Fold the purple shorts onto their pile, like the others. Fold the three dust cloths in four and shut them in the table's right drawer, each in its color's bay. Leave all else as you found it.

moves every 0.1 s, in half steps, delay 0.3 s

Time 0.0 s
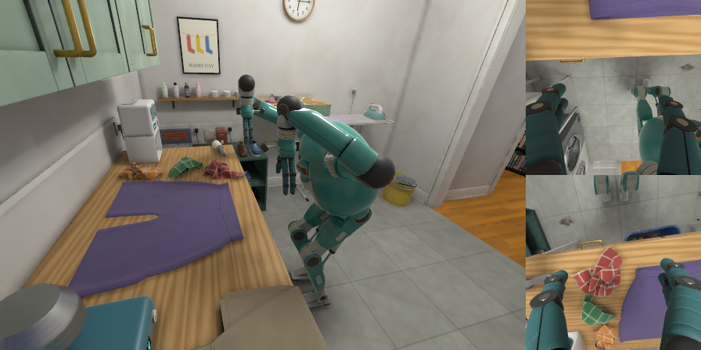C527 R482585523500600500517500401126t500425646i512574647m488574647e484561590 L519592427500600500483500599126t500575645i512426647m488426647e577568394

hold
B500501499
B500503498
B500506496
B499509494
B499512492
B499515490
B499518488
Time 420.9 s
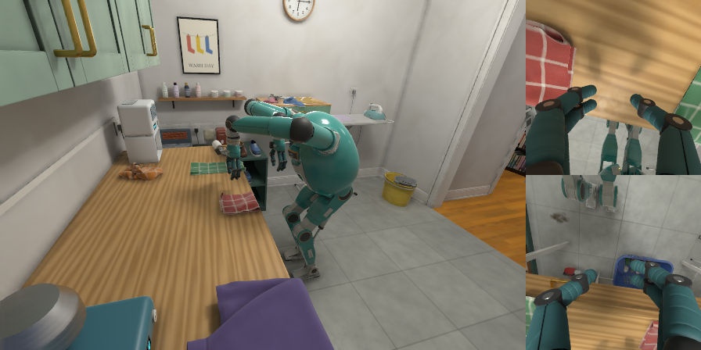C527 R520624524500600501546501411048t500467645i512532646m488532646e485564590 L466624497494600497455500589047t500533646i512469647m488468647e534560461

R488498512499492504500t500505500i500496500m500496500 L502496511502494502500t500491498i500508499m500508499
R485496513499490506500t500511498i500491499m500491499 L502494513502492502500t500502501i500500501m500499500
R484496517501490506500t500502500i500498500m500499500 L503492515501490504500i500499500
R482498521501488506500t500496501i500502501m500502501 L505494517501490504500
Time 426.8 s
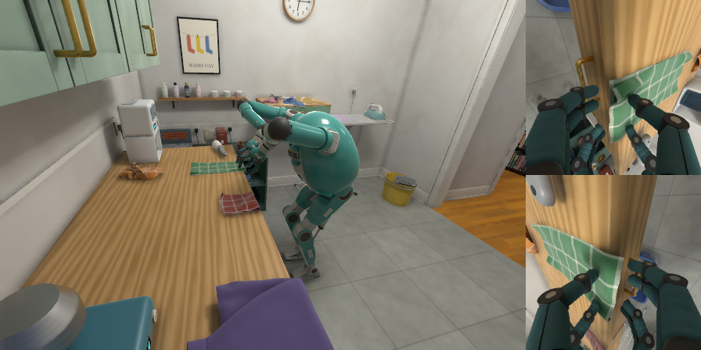C527 R472639566444576467571564528041t500471646i512528647m488528647e469573647 L477639546435576502424436490041t500530646i512472646m488472646e516564476

hold
Rt500505500i500494500m500495500 Lt500495500i500504500m500504500
hold
Rt500505500i500494500m500495500 Lt500495500i500504500m500504500
Rt500505500i500494500m500495500 Lt500495500i500504500m500504500
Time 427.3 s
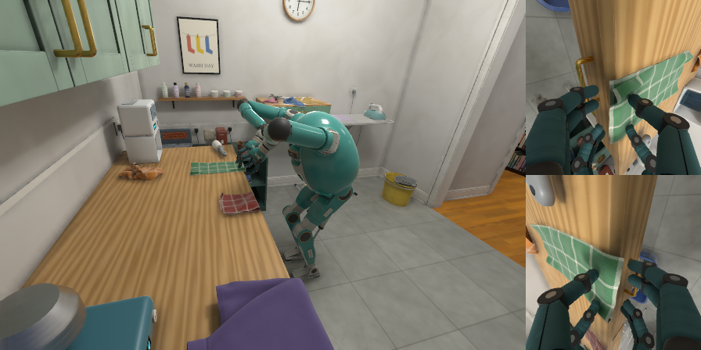C527 R472640566444576467571564528040t500471646i512528647m488528647e469573647 L477639546435576502424436490041t500530646i512472646m488472646e516564476

Rt500505500i500494500m500495500 Lt500495500i500504500m500504500
Rt500505500i500494500m500495500 Lt500495500i500504500m500504500
R502500500t500506500i500494500m500495500 Lt500495500i500504501m500504501
Rt500506500i500494500m500495500 L502500500t500494500i500504501m500504501
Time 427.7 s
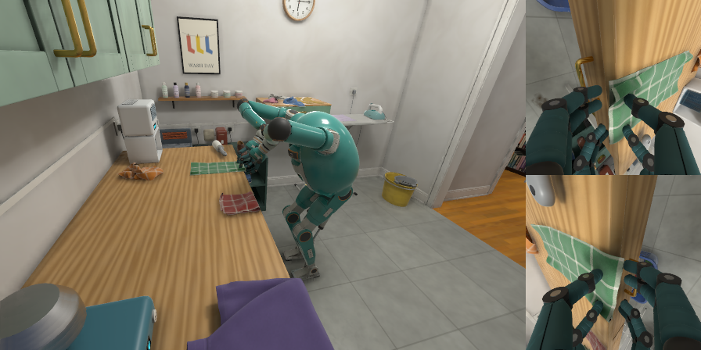C527 R472640566444576467571564528027t500477646i512520647m488522647e469573647 L477639546435576502424436490029t500523646i512477646m488477646e516564476

Rt500504500i500494500m500495500 Lt500494499i500505500m500505500
Rt500501499i500494500m500495500 Lt500496499i500506499m500506499
Ri500494500m500495500 Lt500499499i500506499m500506499
Ri500494500m500495500 Li500505500m500505500
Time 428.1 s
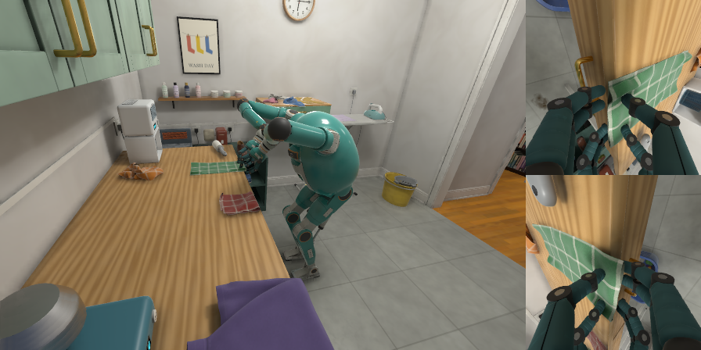C527 R472639566444576467571565528018t500480647i512513647m488516647e469573647 L477639546435576502424436490021t500519646i512481647m488481647e516564476

R500502498i500494499m500494499 Li500504500m500504500
Ri500498499m500494499 Li500504500m500504500
R498502500i500499499m500495500 Li500505500m500505500
Rm500496500 L498502500i500505500
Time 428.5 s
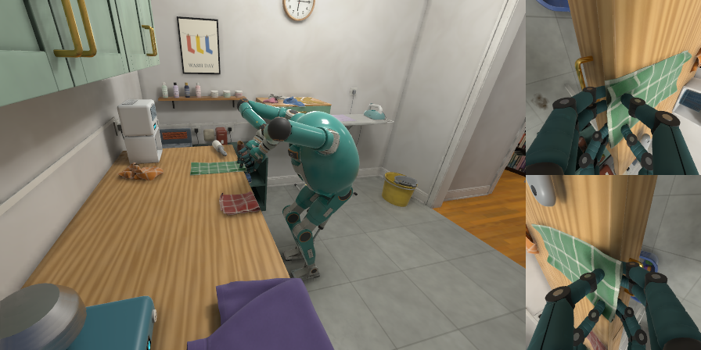C527 R472639566444576467571565528013t500479646i512507647m488510647e469573647 L477639546435576502424436490015t500519646i512488647m488488646e516564476

Rm500496500 Lt500499500i500505500m500505500
Rm500495500 Li500501500m500505500
Rt500506498i500496498m500498499 Lm500505500
R498500500t500508498i500494498m500498498 Li500500499m500505500
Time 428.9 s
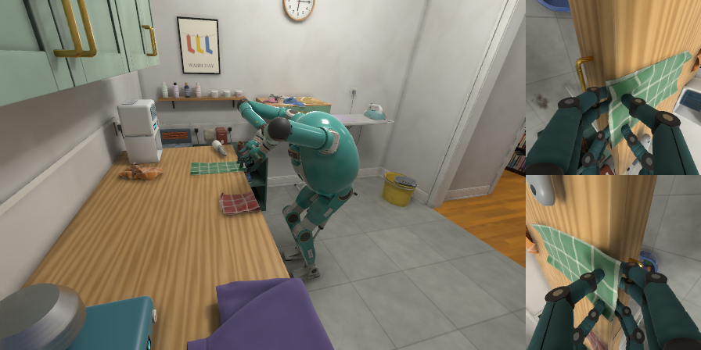C527 R472639566444576467571565528010t500479646i512507647m488505646e469573647 L477639546435576502424436490011t500520646i512492647m488493647e516564476

L498500500t500494498i500505498m500502498
Rm500499499 Lt500492497i500506498m500503498
hold
R498500500 L498500500t500494498
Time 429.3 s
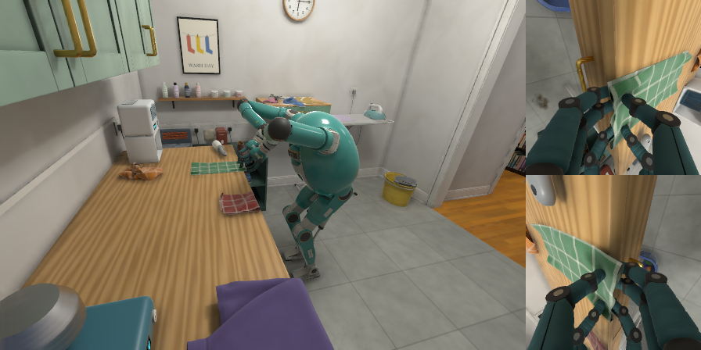C527 R472639566444576467571564528006t500481645i512507647m488501645e469573647 L477639546435576502424436490008t500520646i512492647m488498647e516564476

hold
Rm500499500
R498500500 L498500500
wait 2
R498500498i500494498 L498500500
hold
R498498500m500498500 L498498500
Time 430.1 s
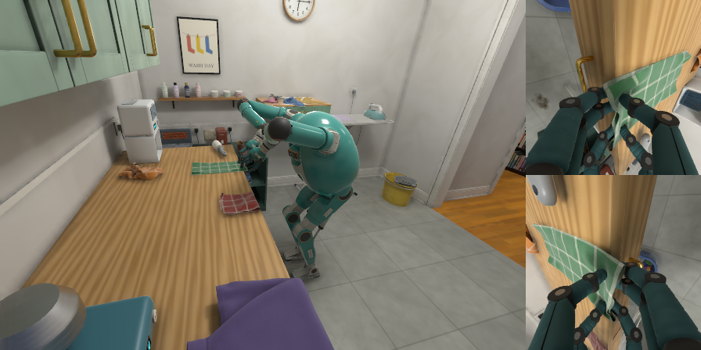C527 R472639565444576467571564528003t500483645i512506647m488501645e469573647 L477639546435576502424436490004t500517645i512493647m488498646e516563476

Rt500504499
L496500499
Rt500504499i500494498
Rm500498499
hold
Rm500497499
hold
R498500498i500493497 L498500500
R500498500t500504499 L500498500
R502496500 L502496500
R504496501 L504496501
R506496501 L506496501
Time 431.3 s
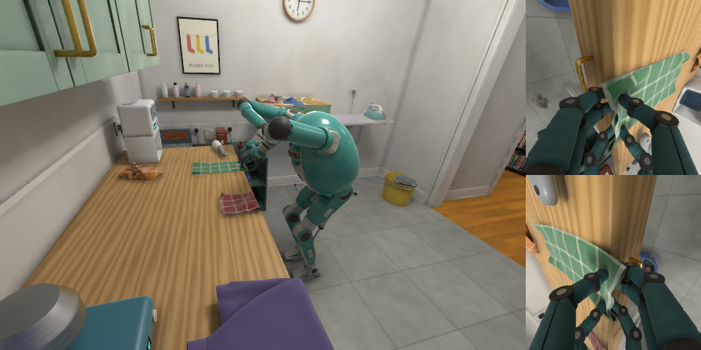C527 R473638565444576467571564528001t500485645i512505647m488500646e469572647 L477638546436576502424436490003t500516644i512493647m488498646e517563476

R506496501m500497499 L506496501i500503499
R506496501t500504499i500497499m500496499 L506496503t500496499i500503499m500502499
R504496501t500505498i500496499m500495498 L504496503t500495499i500503499m500503499
R502496500t500506497i500495498 L502496500t500494498i500504498m500504498
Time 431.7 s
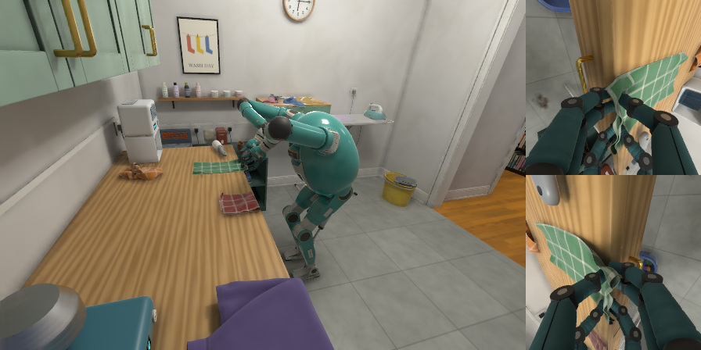C527 R474637566444576467571564528000t500486645i512501646m488500646e470572647 L478637546435576502424436490001t500515644i512497646m488499645e517562476

R502496500t500508497i500494498m500494497 L502496500t500494498i500504498m500505498
R502496500 L502496500i500505498
hold
hold
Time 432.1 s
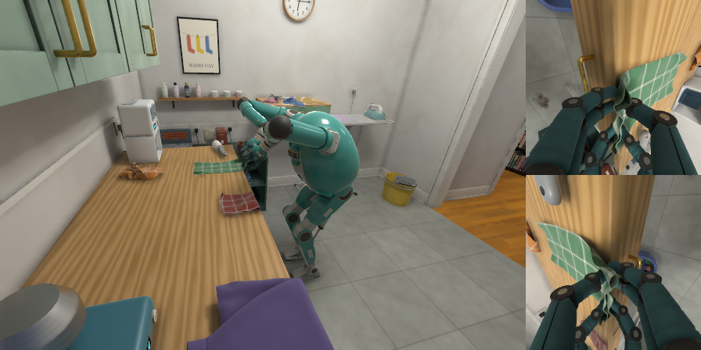C527 R474637566444576467571564528000t500486645i512500646m488500646e470571646 L479637546435576502424436490000t500514644i512498645m488498646e517562476

Lt500494498
hold
Lm500505498e498512498
Le496536487
Le494560478
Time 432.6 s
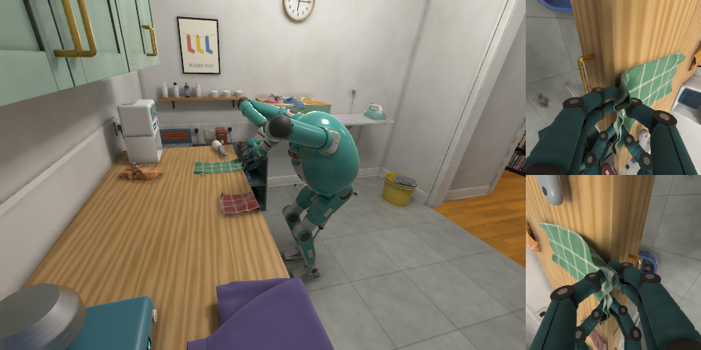C527 R474636566444576467571564528000t500486645i512500646m488500646e470571646 L479636546435576502424436490000t500514644i512499645m488499646e517562476

Le494564480
Le497560485
Lt500493497i500505498m500506497e496566489
Lt500494498i500504499m500505498e498568491
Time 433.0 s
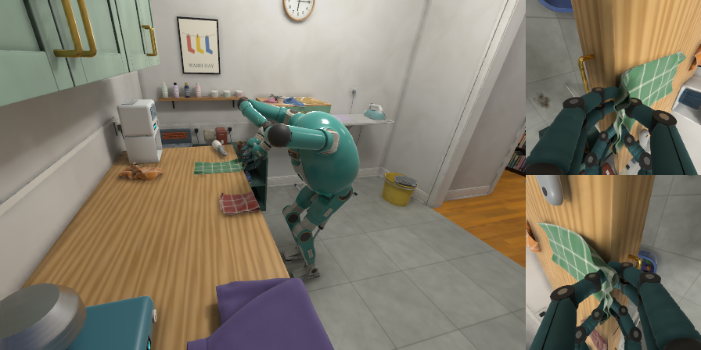C527 R474636566444576467571565528000t500486645i512500646m488500646e470571647 L479636546435576502424436490000t500514644i512499645m488499646e516569474

Lt500493497i500505498m500506497e497574493
Lt500494498i500504499m500506498e498566498
R502500500 L502500500e498558502
R506494501 L506494503500500500500e497520504
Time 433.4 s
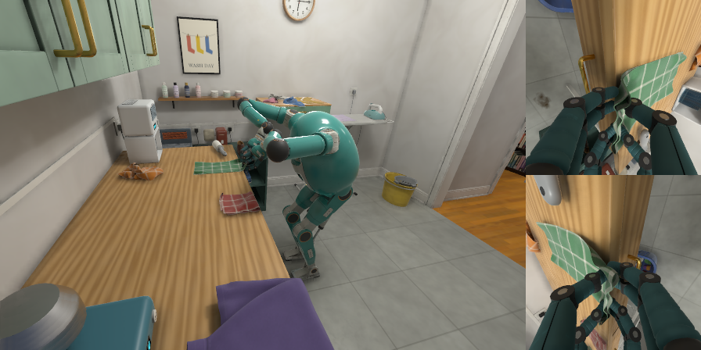C527 R474636566444576467571564528000t500486645i512500646m488500646e470571646 L479636546436577502424436490000t500514644i512499645m488499646e516583471

R511488504500500498500 L509490504t500493497i500504498e497488504
R515486505501500496500 L516486503500500498500
R515486505503500496500 L518486503501500496500
R512486502503500496500 L514486503501498496500i500504498
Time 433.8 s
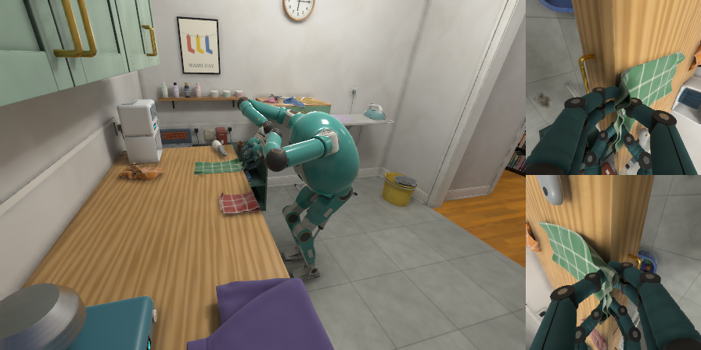C527 R475635566444576467571564528000t500486645i512500646m488500646e470571646 L480635547436577502424436490000t500514645i512499646m488499646e515594471

R512488500501498496500e500506502 L510488502
R513488496500498498500e484572501 L509488504498500498500e493532507
R510488500e476640497 L509488504499502496500e491576517
R511486506503500496500t500509497i500494497m500493497e485666485 L513484505501500494500t500492497i500505498m500507497e488608532
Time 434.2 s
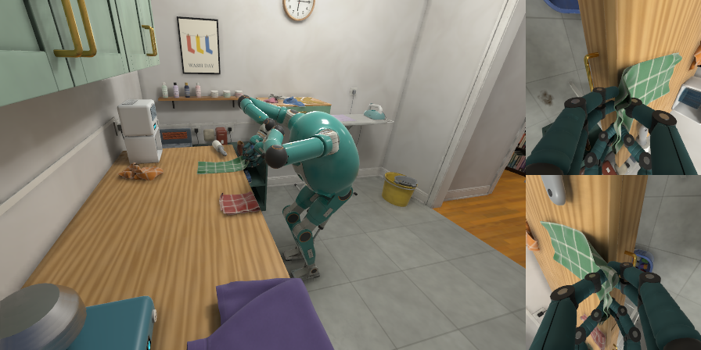C527 R479632567447578468573562529000t500486645i512500646m488500646e471568646 L483632547437578502422438489000t500514645i512500645m488499646e515590471

R515474509503502494500t500511496i500493496m500492496e497632471 L518474503501498494500t500490496i500506497m500508496e486584540
R519470510503502493500t500512494i500491495m500490495e501550476 L522472504501498492500t500488495i500508496m500509495e485522528
R521470506504500491500t500514493i500489494m500488494e498476489 L522470504500500490500t500490496i500506497m500508496e486466510
R520468504504500489500t500512494i500491495m500490495e496444497 L520466504500500488500t500493497i500504498m500506497e490442500
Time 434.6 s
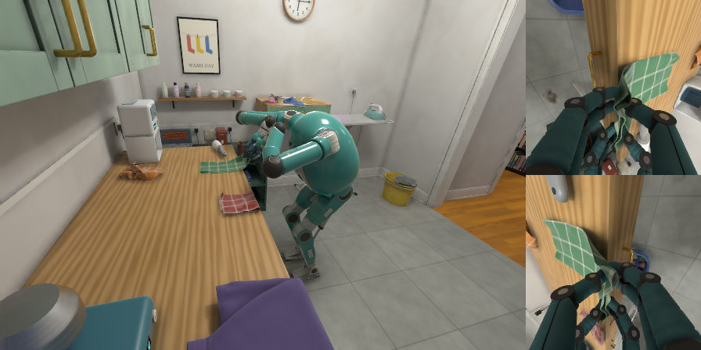C527 R482629567449580468574559531000t500486645i512500646m488500646e467592645 L486629548440580502420441489000t500514645i512500645m488500646e513604475

R518466503504500489500t500507497i500495497m500494497e500436502 L517464505502500488500e493438497
R515466505504500489500i500495498e503438507 L517466505502500488500e497440495
R511468504504500489500e504442509 L516466503501500486500e501440494
R508470501504500489500e505452507 L511470504503500486500e508440491
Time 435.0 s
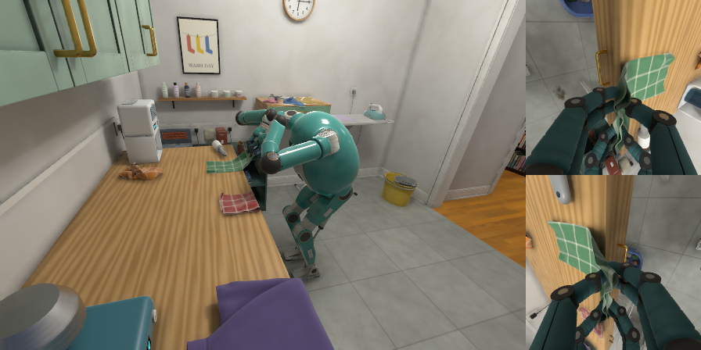C527 R486622569456585471579553532000t500487645i512499646m488499646e467592642 L491621549447585503416447488000t500514645i512500645m488499646e510601479

R508474501504500489500e505462505 L508474501502500488500e510448490
R506476501504500491500e505468505 L506476501502500490500e509456494
R504478503504500491500e505472505 L504478501502500490500e507470495
R504480503503500493500 L502482500501500492500e507474497
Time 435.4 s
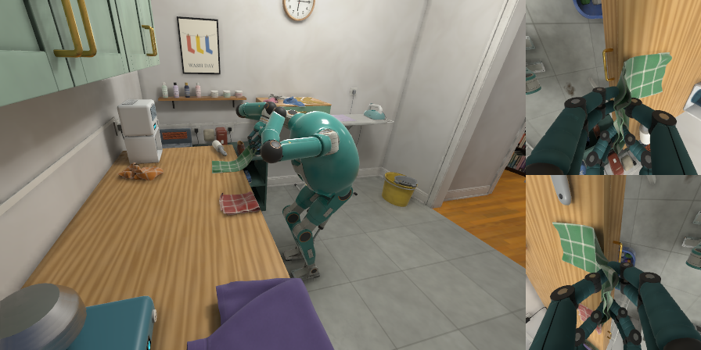C527 R489615569463589473583545534000t500486645i512500646m488500646e468580644 L494615550455589504411456488000t500514645i512500645m488499646e510588477

R502486500503500494500 L502486500501500494500e507476495
R502492500 L502492500
hold
hold
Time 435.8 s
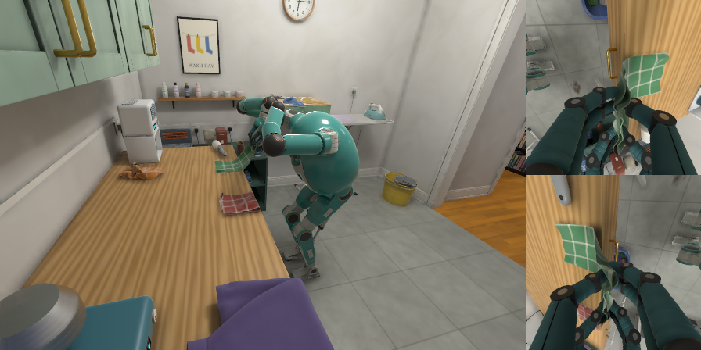C527 R490610570468592476585539535000t500486645i512500646m488500646e469574645 L495610550461592505409462487000t500514645i512500645m488499646e512580476

hold
R490498498500500498500 L493498497500500498500e505494497
R481494494501500494500 L483494495501500494500e510486492
R475494493501500492500 L477492494500500492500e510482488
R473494493503502493500 L473492491500500492500e514472490
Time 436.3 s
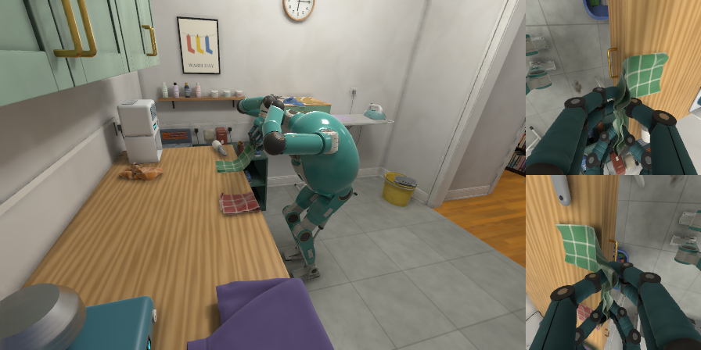C527 R490610570469592476586538535000t500486645i512500646m488500646e469574645 L495610550462592505408462487000t500514645i512500645m488499646e512578476

R471494492503502493500 L471494490501500492500e514476488
R467494492503500493500 L467492490502500490500t500492497i500505498e508488491
R461498491504500491500t500509497i500494497m500493497 L463498489502500488500t500490496i500506497m500508496e500502498
R459498490504502489500t500508497m500494497 L459498488502500488500t500493497i500504498m500506497
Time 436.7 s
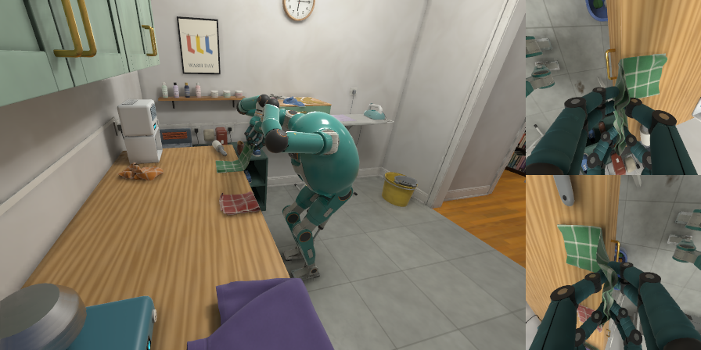C527 R485609569474594478588533535000t500486645i512500646m488500646e469575646 L491608549467594505406468487000t500514645i512500645m488499646e515574474

R457500490505502487500t500510496i500493496m500492496 L458500488501498486500t500491497i500506498m500507497
R454504487507502485500t500511496i500492496m500491496e500496492 L454502487501498484500t500489496i500507497m500509496
R452510487507502485500t500513494i500490495m500489494e501486492 L452508487501498484500t500487495i500508496m500510495
R450512486507502485500t500515493i500489494m500488494e500492488 L450512486501496484500t500485493i500510494m500512494
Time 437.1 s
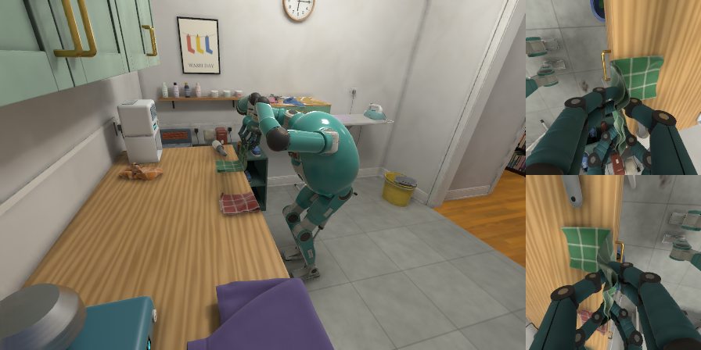C527 R477608566481596481590525536000t500486645i512500646m488500646e468576645 L483607547475597507404476487000t500514645i512500645m488499646e515573473

R449514488507504485500t500517492i500487493m500486493e497506475 L450516486501496482500t500483492i500512494m500514493
R451518489507504483500e495512473 L452518487501498482500i500512493e486504522
R453522489507502483500 L453522489501498482500t500483492e488492522
R455520489507502485500 L457520490501498484500e487492524
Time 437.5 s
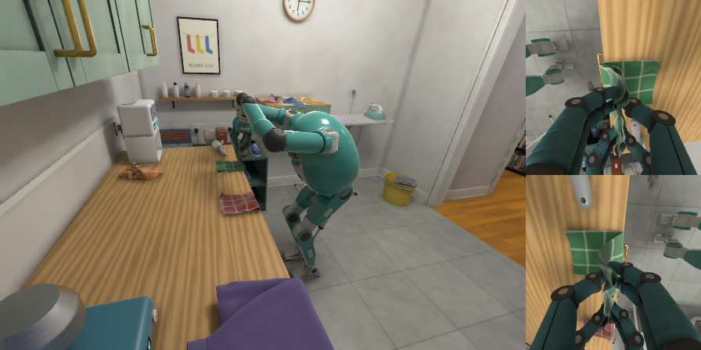C527 R467609564493599486593512535000t500487645i512500646m488500646e468575642 L473609544488599507402489485000t500513645i512500646m488499646e512575477

R461528491507502485500m500486492 L461528489503498484500
R463532491507502483500 L464532487503498484500
R467536492507502483500 L467536490503498482500
R471536494507502485500 L471536490501498484500e485510528
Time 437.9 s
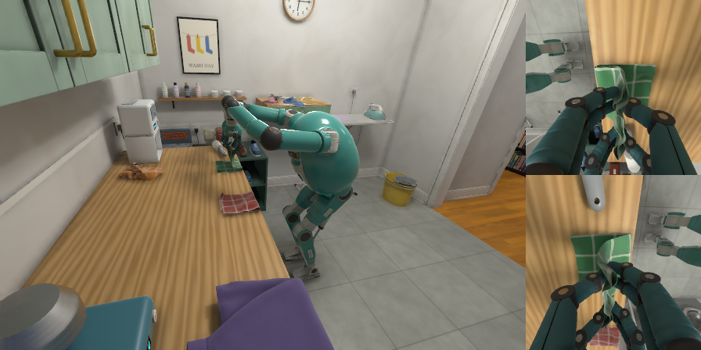C527 R457614561506599492594497534000t500487645i512499646m488499646e468577636 L463613542502600509401503483000t500513645i512500645m488499646e509575482

R472534495507502487500e502508470 L475534491501498486500e486500530
R476530496505502487500e504498470 L479528492503498486500
R480526496504502489500e504500470 L481526492503498486500
R482528497504502489500t500517492 L485528493502498488500
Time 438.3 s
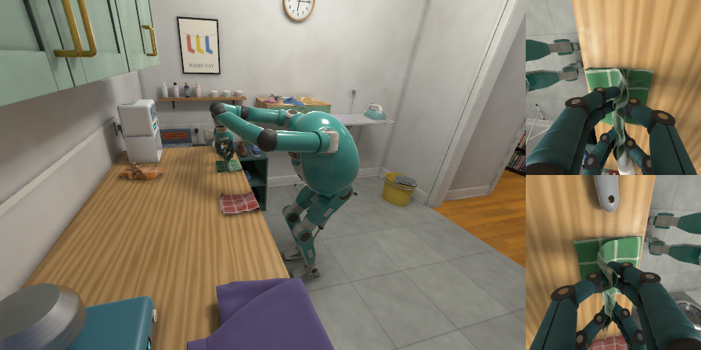C527 R450621559519598497593483532000t500487645i512499646m488499646e467582628 L456621540515598511403517482000t500513645i512500645m488499646e505579488

R484526497504502491500 L487526495500498490500
R488522498505502493500 L489524496500498490500
R490518500505502493500 L491520496501498492500
R494514499503502494500 L494514497501498494500
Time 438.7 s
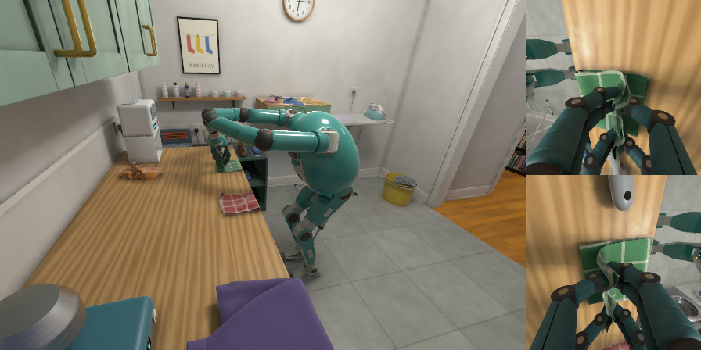C527 R446627558529596499591473531000t500487645i512499646m488499646e468583621 L452627538525596514406527482000t500513645i512500645m488499646e502581495

R496508499 L498508498499500496500
R498504502
hold
hold
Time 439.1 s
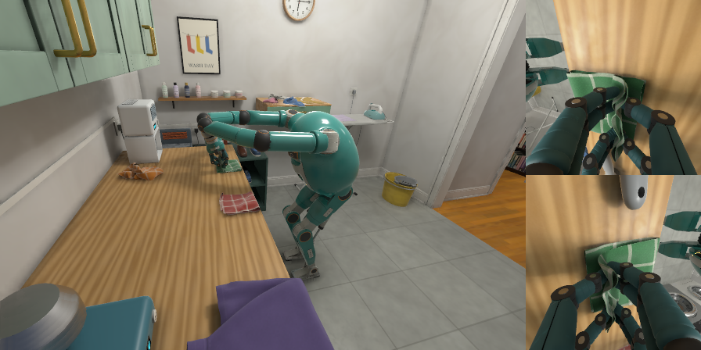C527 R444631557535594501590466529000t500487645i512499646m488499646e469585615 L450631538531594516408534481000t500512645i512500645m488499646e500584500

hold
R504502503502500498500 L502502500500498500500
R507502505 L504504503500498498500
R507504505502500498500 L506506503
R507504505 L506506503500500498500
